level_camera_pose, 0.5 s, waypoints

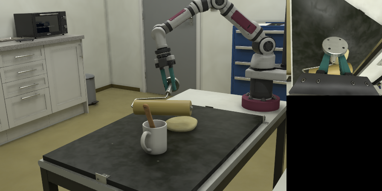R 102 359 1359, 17 97 -19, 91 -23 -33, 23. Camera 479, -1 27 96, 100 4 0
R526590590517597481591477467023

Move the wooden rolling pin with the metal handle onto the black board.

R509598571515596477591478464001
